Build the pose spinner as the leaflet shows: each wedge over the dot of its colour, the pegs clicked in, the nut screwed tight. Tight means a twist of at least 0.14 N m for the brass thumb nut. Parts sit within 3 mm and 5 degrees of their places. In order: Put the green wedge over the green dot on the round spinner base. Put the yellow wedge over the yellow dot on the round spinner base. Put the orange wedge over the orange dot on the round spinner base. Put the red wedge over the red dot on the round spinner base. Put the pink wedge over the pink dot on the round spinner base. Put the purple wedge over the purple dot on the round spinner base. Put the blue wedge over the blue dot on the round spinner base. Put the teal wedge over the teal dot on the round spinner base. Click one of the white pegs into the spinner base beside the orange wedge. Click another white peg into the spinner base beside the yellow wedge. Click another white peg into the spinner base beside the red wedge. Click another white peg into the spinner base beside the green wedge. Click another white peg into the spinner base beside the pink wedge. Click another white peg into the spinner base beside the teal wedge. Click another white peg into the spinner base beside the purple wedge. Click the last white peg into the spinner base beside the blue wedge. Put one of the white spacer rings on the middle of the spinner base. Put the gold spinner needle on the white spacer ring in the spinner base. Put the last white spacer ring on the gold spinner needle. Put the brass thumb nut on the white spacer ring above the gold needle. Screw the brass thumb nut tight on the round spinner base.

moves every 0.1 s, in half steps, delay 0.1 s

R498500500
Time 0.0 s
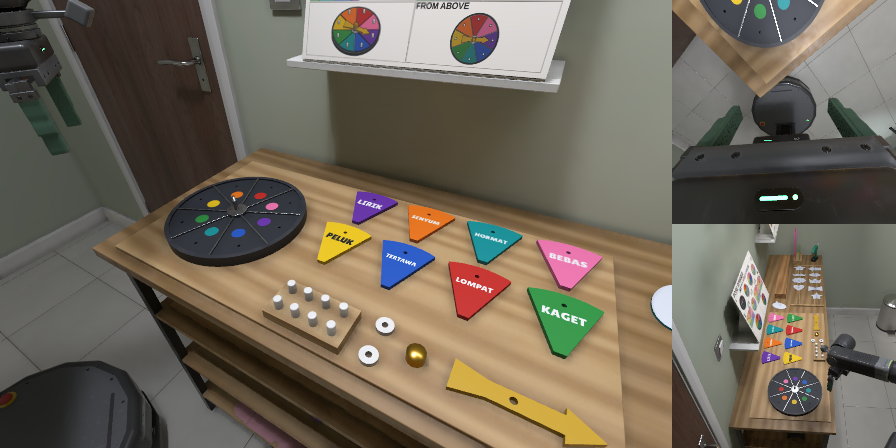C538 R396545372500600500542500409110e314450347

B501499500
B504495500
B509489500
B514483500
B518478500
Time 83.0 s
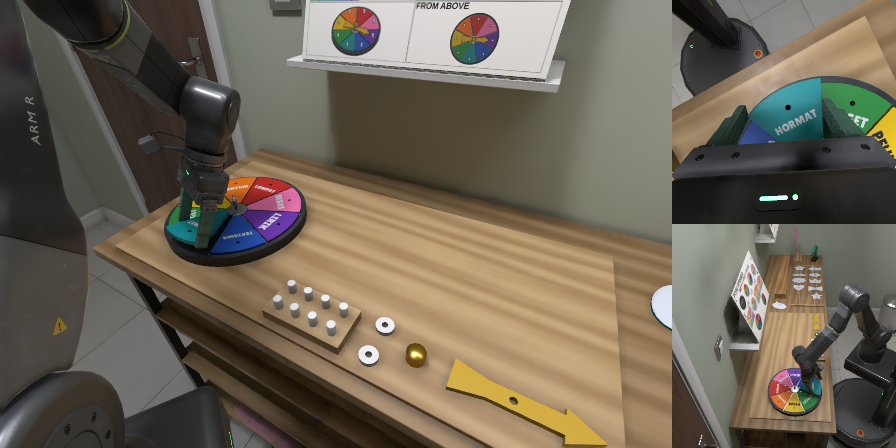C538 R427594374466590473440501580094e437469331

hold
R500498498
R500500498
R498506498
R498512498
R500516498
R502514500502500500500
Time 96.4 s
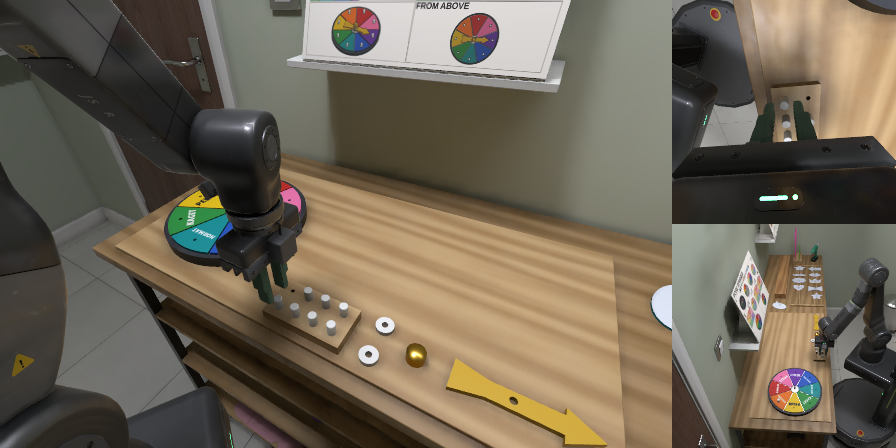C538 R472594336500600500551500586023e449454299

hold
hold
hold
R502508498
R504516499
R504526499
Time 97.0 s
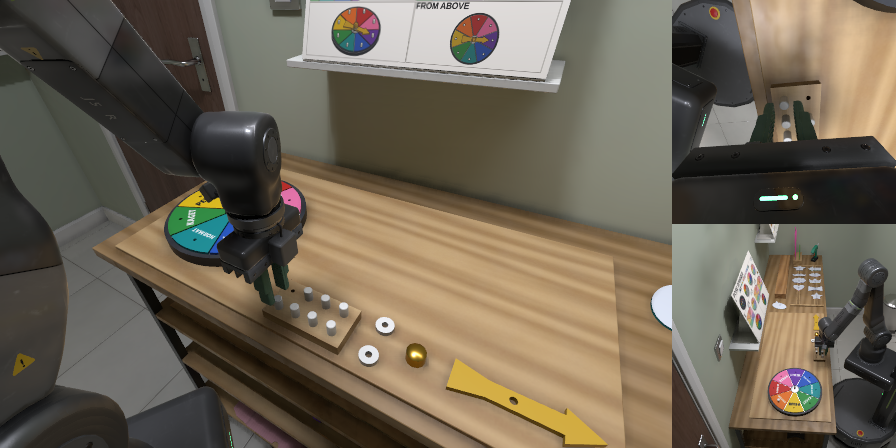C538 R472595336500600500551500586023e449454300

R502528498
R500522498
R500512498
R500506498
hold
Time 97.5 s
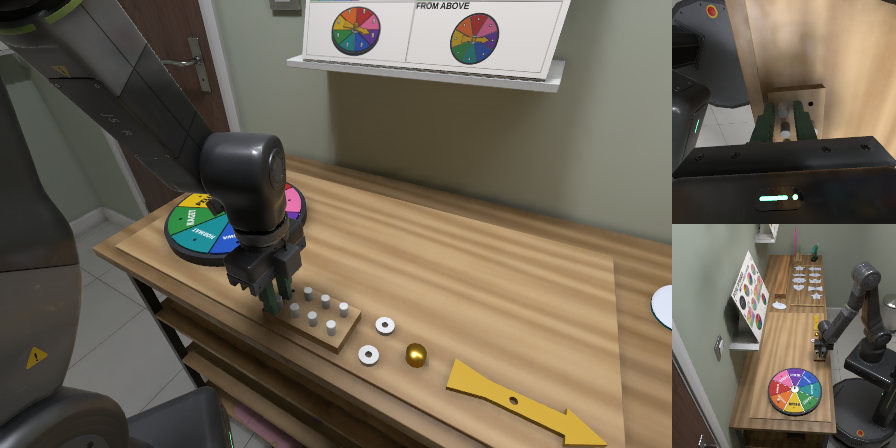C538 R473601336500600500551500586023e451457307

hold
R500498498500500500477
hold
hold
R500500500
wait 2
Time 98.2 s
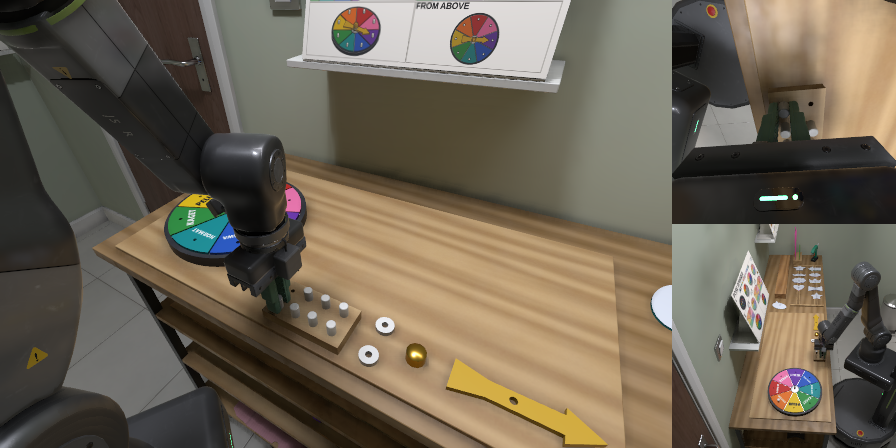C538 R473601336500600500551500586012e451457307

hold
hold
R500488498
R500472498
R500454500
R495442505
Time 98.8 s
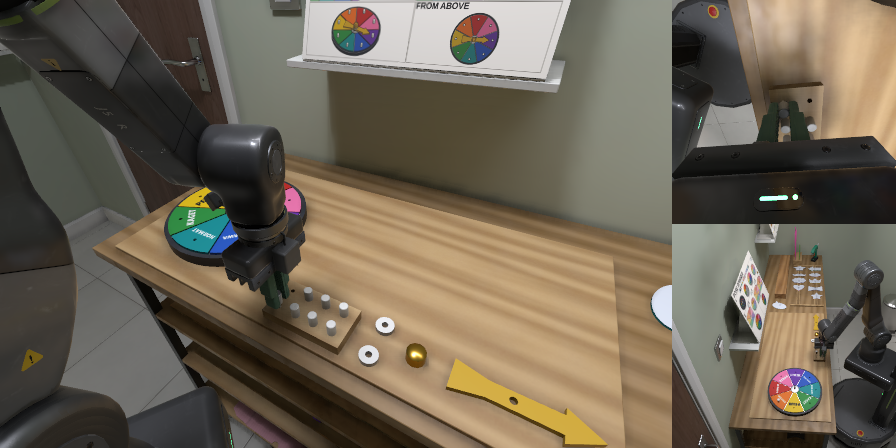C538 R473597336500600500551500586012e450455304

R478444526
R462452549
R443468580
R428480601
R422490610
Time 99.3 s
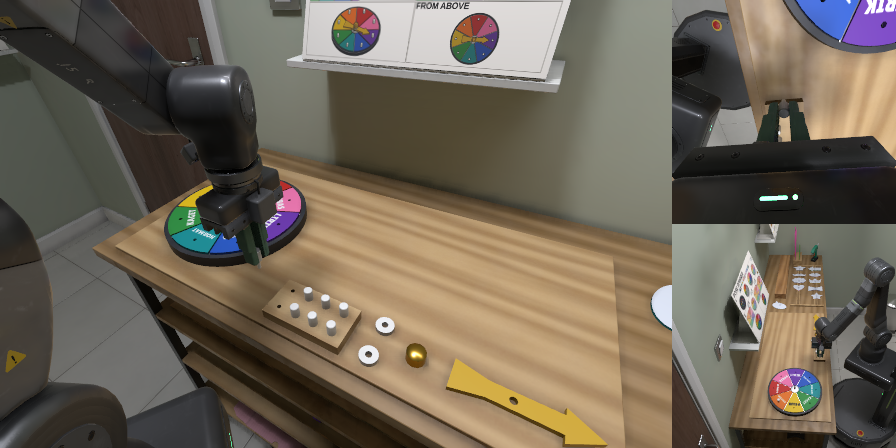C538 R463585349501600500551500586012e445452295

R422494610
R422498610
R422502610
R424506612
R424510612
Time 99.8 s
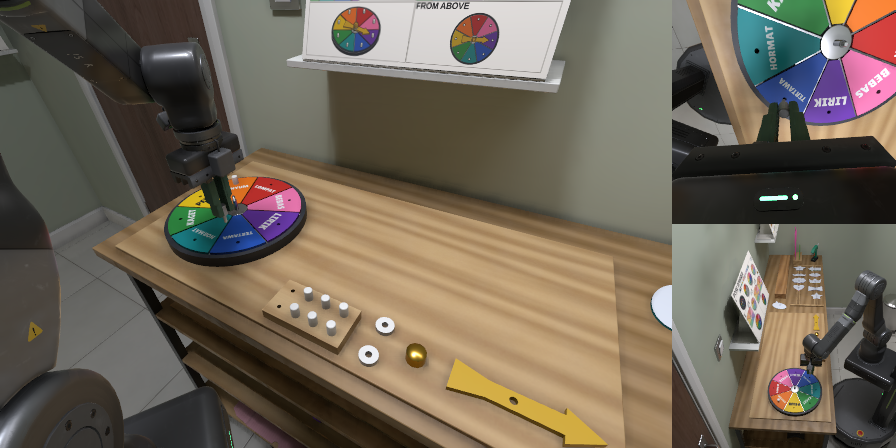C538 R443584378501600499551500586012e437458312

R424516612
R424518610
R427522605
R436524594
R452522569
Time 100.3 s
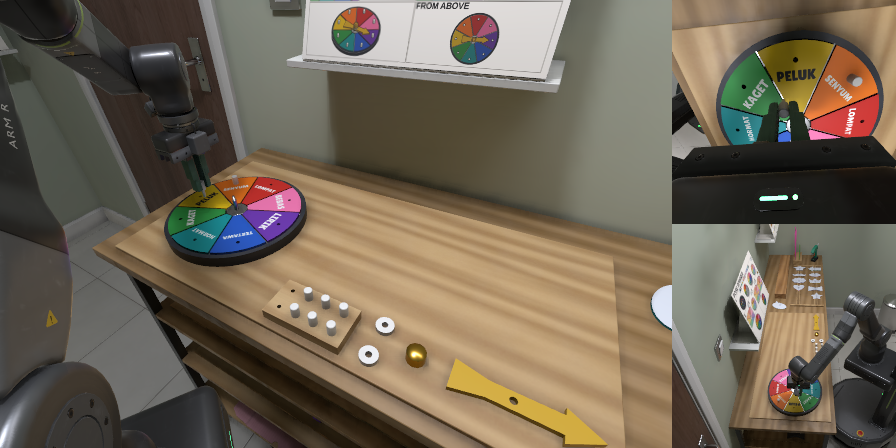C538 R422589407501600499551500586012e426472332

R470514544
R485506521
hold
hold
hold
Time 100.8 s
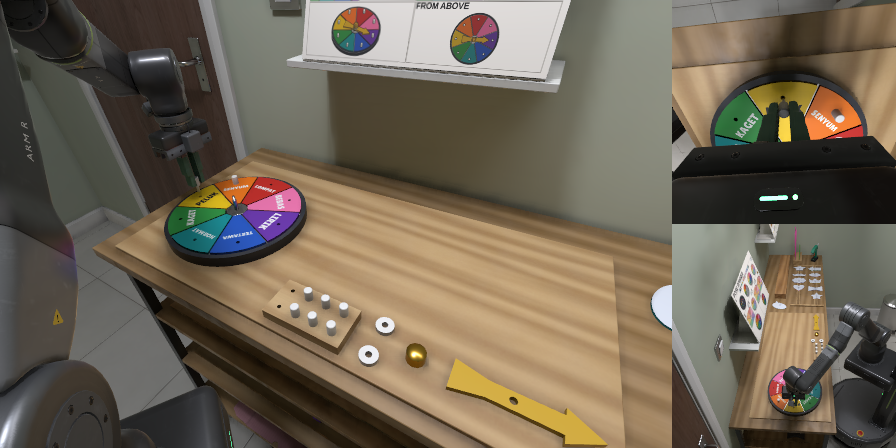C538 R416591416500600500551500586012e422480340

R500506498
R500512498
R500514498
R500512498
R500512498
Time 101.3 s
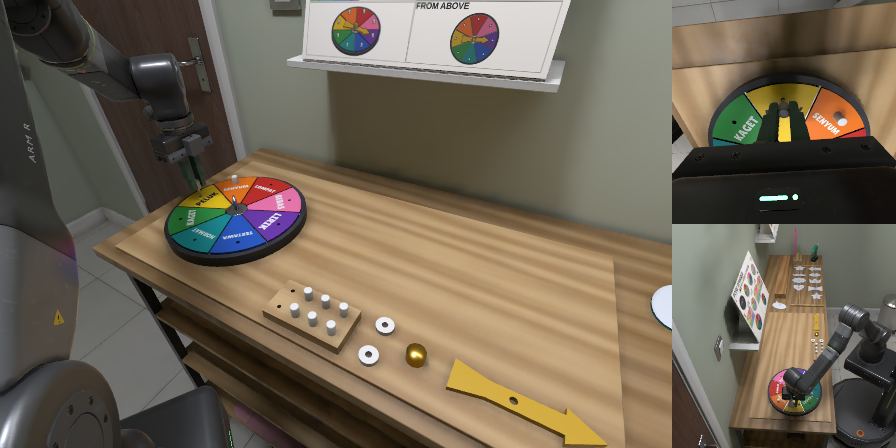C538 R416594416500600500551500586012e422480341

R500510498
R500508498
R500508498
R500512498
R500516500
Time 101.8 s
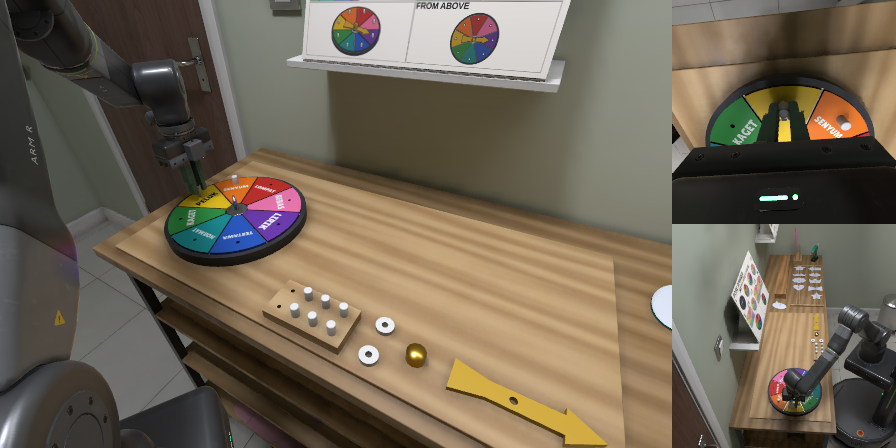C538 R416596416500600500551500586012e421482342

R500518500
R500520500
R502520500
hold
R502508500
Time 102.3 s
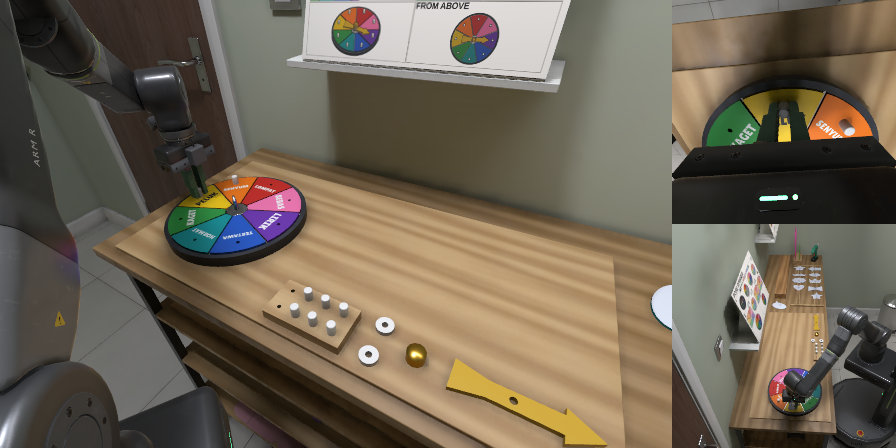C538 R416599416500600500551500586012e421483343

R500502500
R500498500
R500494500
hold
hold
R502494500502500500515
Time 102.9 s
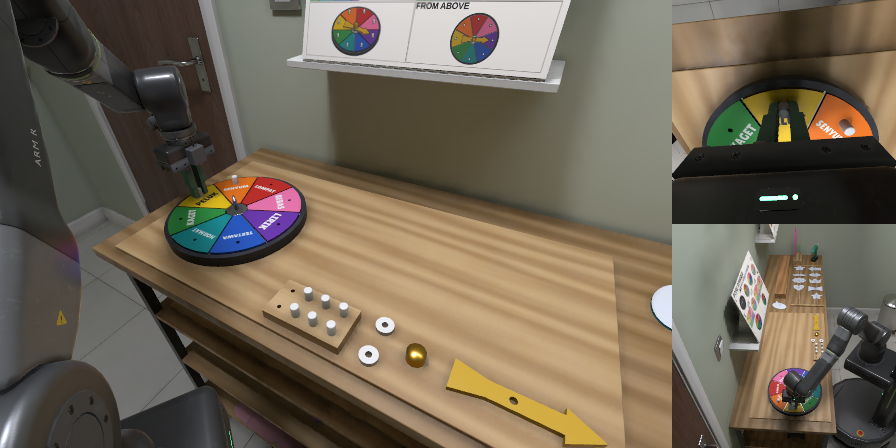C538 R416599416500600500551500586012e421483343

R502494500502500500511
hold
hold
R500494498
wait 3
R500488498
